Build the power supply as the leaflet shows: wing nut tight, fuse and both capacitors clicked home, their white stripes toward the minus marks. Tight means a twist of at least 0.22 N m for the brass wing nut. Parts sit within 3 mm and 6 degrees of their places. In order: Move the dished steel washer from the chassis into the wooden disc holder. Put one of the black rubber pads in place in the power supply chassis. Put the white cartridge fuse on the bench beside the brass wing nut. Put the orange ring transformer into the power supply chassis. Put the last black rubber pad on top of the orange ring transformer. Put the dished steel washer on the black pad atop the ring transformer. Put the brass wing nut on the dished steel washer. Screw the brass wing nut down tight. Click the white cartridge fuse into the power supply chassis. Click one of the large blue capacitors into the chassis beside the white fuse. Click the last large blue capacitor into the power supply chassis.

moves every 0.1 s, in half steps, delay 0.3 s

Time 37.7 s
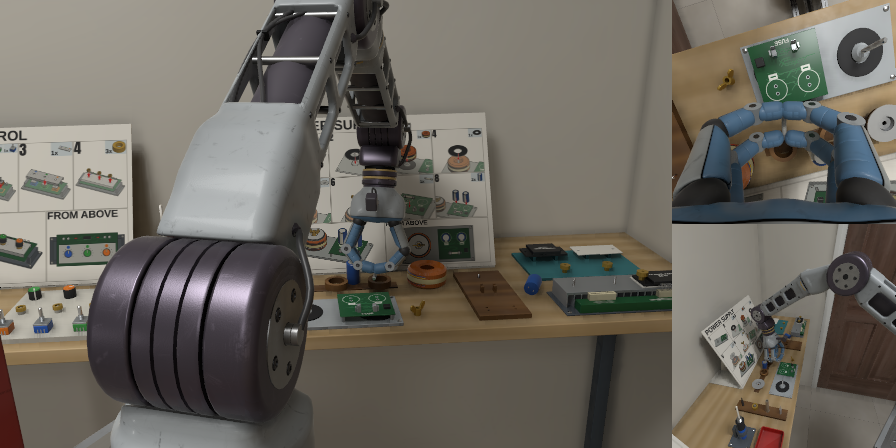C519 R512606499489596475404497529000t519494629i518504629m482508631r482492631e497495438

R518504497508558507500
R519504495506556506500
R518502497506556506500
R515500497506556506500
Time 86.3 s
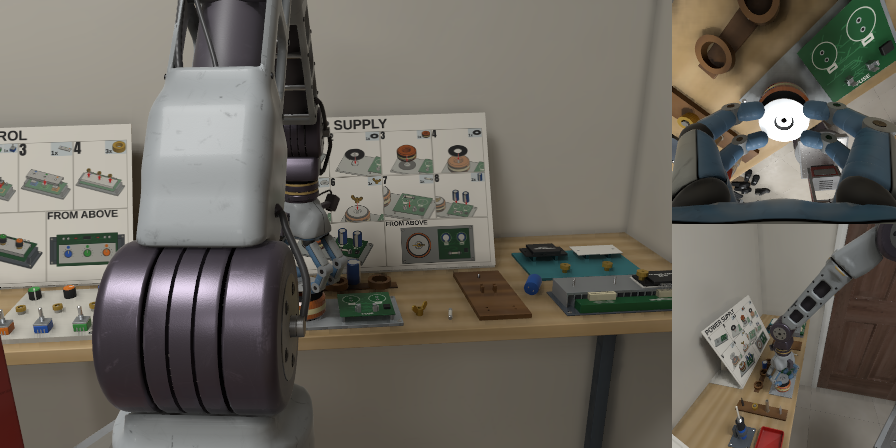C519 R482604484500600501580500440037t519474630i518527630m482526631r482474630e477472420

R500506500
R500506500
hold
R500504500
R500506500
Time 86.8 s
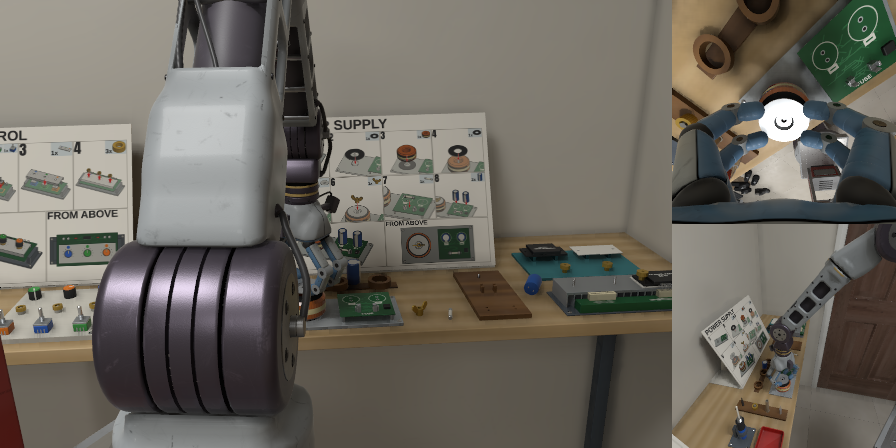C519 R482605484500600501580500440037t519474630i518527630m482526631r482474630e477472421

R500506500
R500506500
R500506500
R500504500
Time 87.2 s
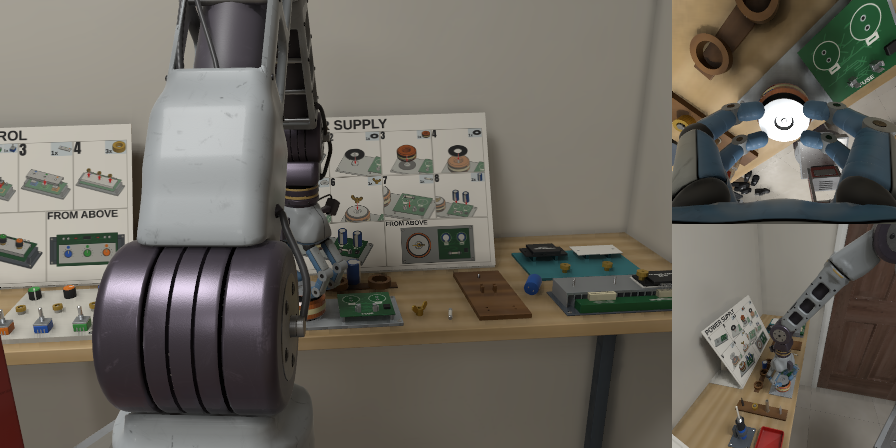C519 R482606484500600500580500440037t519474630i518527630m482526631r482474630e477473422

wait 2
Rt500503499m500496498
Rt500500499i500499499m500499499r500501499
Rt500497500i500503500m500504500r500497500
Rt500495500i500504500m500505500r500495500
Rt500495501i500505501m500506501r500495501
Rm500503500
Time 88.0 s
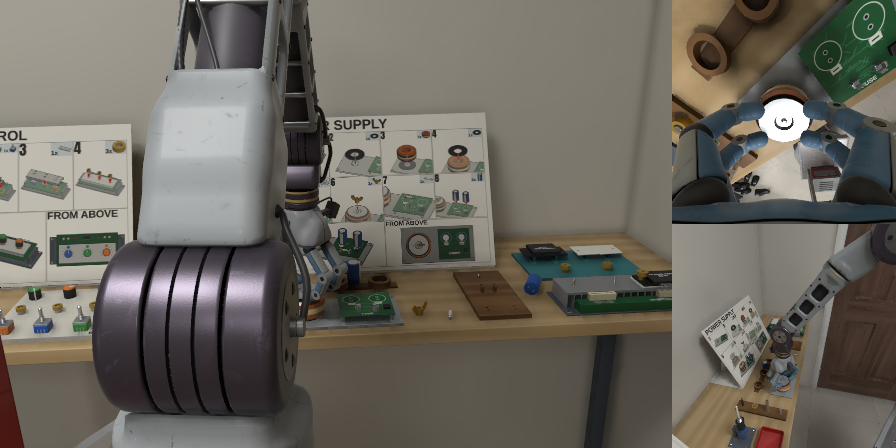C519 R482607484500600501580500440037t519473630i518527630m482526630r482474630e477473422

Rt500499500i500501500r500499500
Rt500501500
R500498500t500501500
R500494500
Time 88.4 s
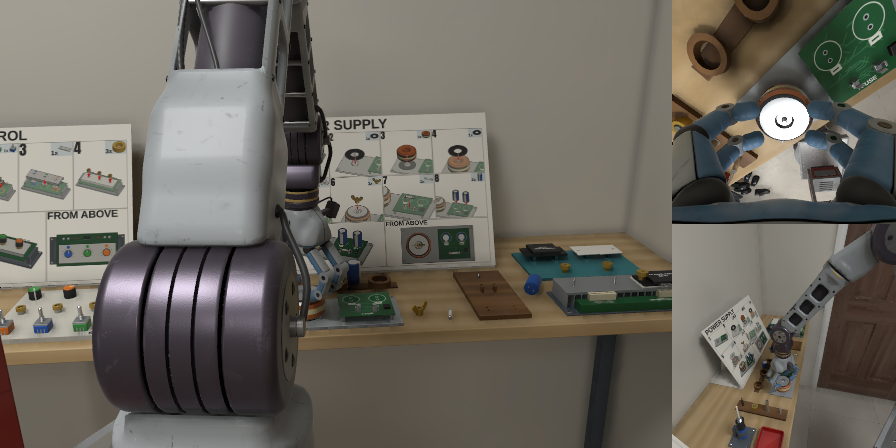C519 R482607484500600501580500440047t519468631i518531630m482531630r482469631e477473422

R500484500
R500472500
R500472500
R500484500
hold
